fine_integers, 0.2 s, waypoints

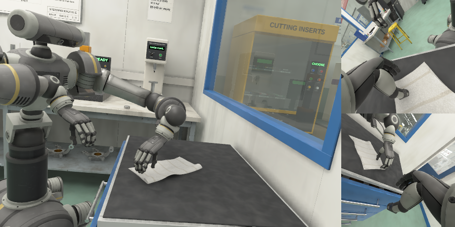R 485 0 118, 16 7 -98, 91 37 18, 48, tips 13 9 105, 18 70 105, 3 70 105, -10 70 102, -23 72 92. L 604 167 38, 0 -1 -100, 13 99 -1, 48, tips 12 -9 105, 18 -70 105, 3 -70 105, -11 -70 102, -23 -72 92. Camera 1139 -380 383, -63 75 -20, 75 65 12
48469,-16,11809,16998,25139,2237,4837,1273,877,10464,1783,6965,10547,345,6982,10524,-1025,7040,10218,-2334,7206,9164,60403,16653,3772,2065,31338,-157,4792,1248,-935,10468,1774,-6978,10503,314,-6996,10540,-1064,-6982,10207,-2262,-7196,9208

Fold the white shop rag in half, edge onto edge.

48477,4,11787,17001,25142,2233,4851,1279,881,10466,1779,7020,10547,348,7000,10527,-1022,7059,10219,-2323,7171,9129,60441,16877,2572,2066,31376,-130,4797,1261,-974,10467,1770,-6945,10504,317,-7011,10541,-1061,-6949,10209,-2263,-7192,9210
